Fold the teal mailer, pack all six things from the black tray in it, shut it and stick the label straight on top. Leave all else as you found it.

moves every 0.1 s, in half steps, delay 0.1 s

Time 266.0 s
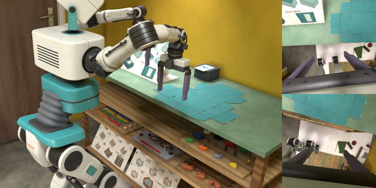C524 R545643582500600500573499432128e511562517 L506635669500600500573500432128e440585701

hold
R500496500 L500496500
R500486500e500486500 L500484500e500486500
R500470500e500468500 L500470500e500470500
R500458500e500458500 L500458500e500458500
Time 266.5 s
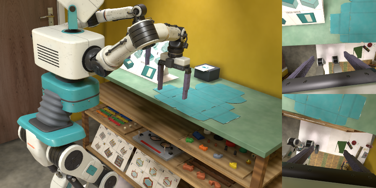C524 R545639582500600500573499432128e511559517 L506631669500600500574500432128e440582701

R500450500e498456501 L500450500e499454498
R500450500e498458501 L500450500e501454497
R500456500e500460500 L500458500e500458500
R500462500e502460499 L500462500e500460500
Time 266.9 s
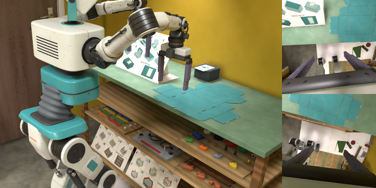C524 R545630582500600500573499432128e510552517 L506622669500600500574500432128e440574701

R500460500e500458500 L500460500e500460500
R500460500e500460500 L500460500e500460500
R500460500e500460500 L500460500e500460500
R500462500e500460500 L500460500e500460500
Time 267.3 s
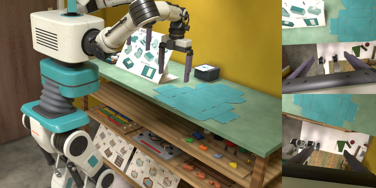C524 R545620582500600500573499432128e510540517 L506612669500600500573500432128e440563701

R500460500e500460500 L500460500e500460500
R500466500e502462499 L500466500e501464502
R500478500e504468500 L500478500e499472503
Re503484501
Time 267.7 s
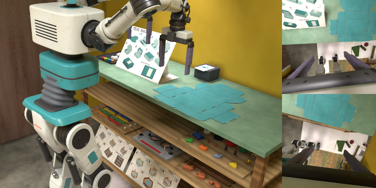C524 R545613582500600500573499432128e511534517 L506605669500600500573500432128e440557701

hold
hold
hold
hold
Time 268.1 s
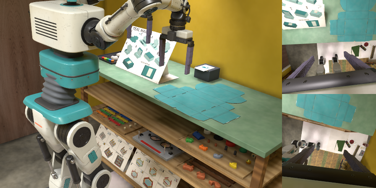C524 R545613582500600499573499432128e511532517 L506605669500600500573500432128e440555701

B500500499
B500500494
B500500487
B500500478
L501500497 B500500469
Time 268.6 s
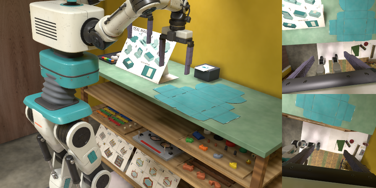C524 R545613580500600499572499430128e509532515 L507605668500600500572500431128e441555701

R499500498 B500500461
B500500454
B500500447
R499500498 B500500441
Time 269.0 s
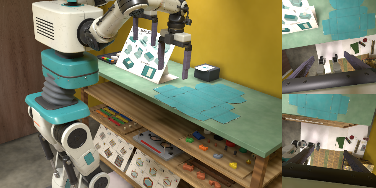C524 R541613563500600500562499421128e495532502 L515605655500600500562500422128e457555696

B500500435
B500500430
B500500426
L501500497 B500500423
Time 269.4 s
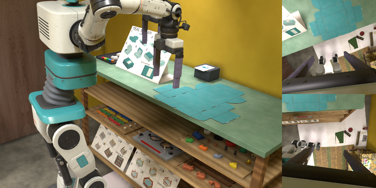C524 R532613542500600500547500412128e478532491 L523605638500600500548500412128e471555689

R499500498 B500500421
B500500420
B500500419
R500498500 B500500419
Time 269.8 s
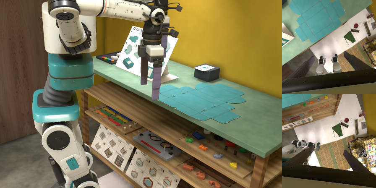C524 R515613517500600500524500403128e450532481 L529605611500600500525500403128e491555674

B500500420
B500500422
B500500425
B500500429
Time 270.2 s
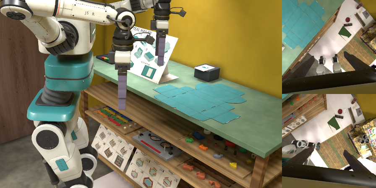C524 R492613496500600500500500400128e420532477 L529605584500600500501500400128e507555654

B500500434
L501500502 B500500439
R501500502 B500500445
B500500452
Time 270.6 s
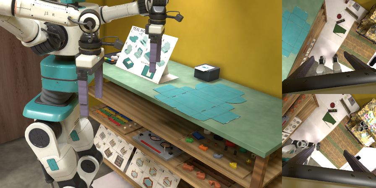C524 R469613484500600500480500402128e395532479 L523605562500600500480500402128e516555635

B500500460
R502500499 B500500467
L501500502 B500500475
B500500484
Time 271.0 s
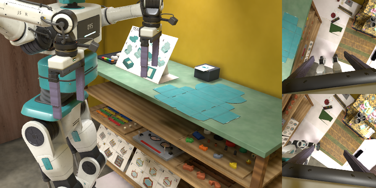C524 R454613478500600500467500406128e380532483 L517605549500600500468500405128e520555623

R503500501 B500500492
B504500498
B513500501
B525500501
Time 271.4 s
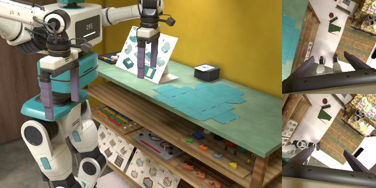C524 R451613477500600499464499407128e379532484 L517605546500600500465500406128e522555619

B537500500
B546500500
B554500500
R500500500 L503500501 B560500500
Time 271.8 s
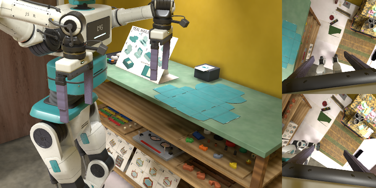C524 R468613471500600499464499407128e397532477 L533605540500600500465500406128e540555613

B563500500
B564500500
B564500500
B561500500
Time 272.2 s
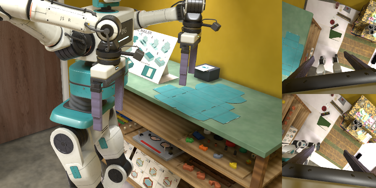C524 R490613462500600500464499407128e417532469 L556605532500600500465500406128e560555605

B555500500
B547500500
B538500500
B528500500
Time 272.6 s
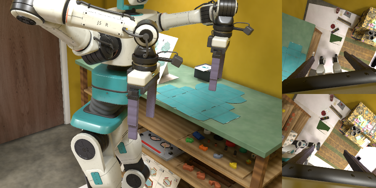C524 R514613454499600500464499407128e440532461 L580605523500600500465500406128e583555597

B517500500
B506500501
B500500506
B499500515
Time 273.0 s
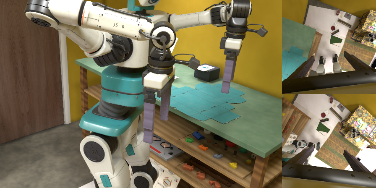C524 R522613451499600500464499407128e448532458 L588605520499600500465500406128e591555594

L500500500 B500500524
R504500500 B500500533
R503500501 L501500502 B500500542
B500500550
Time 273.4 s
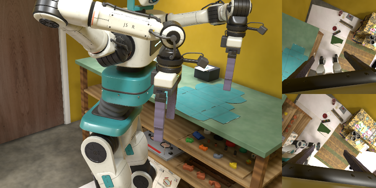C524 R532613454500600500473499404128e460532454 L591605529500600500473500404128e588555604

L501500502 B501500556
B501500562
R503500501 B500500568
L501500502 B500500573
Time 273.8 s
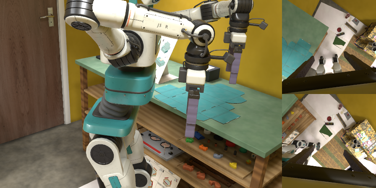C524 R550613462500600499487499401128e476532451 L597605545500600500488500401128e584555617

B500500576
B500500579
B500500580
B500500581
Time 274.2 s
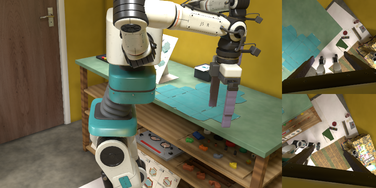C524 R574613479500600499511499401128e505532451 L601605570500600500511500401128e571555638

B500500580
B500500578
B500500575
B500500572
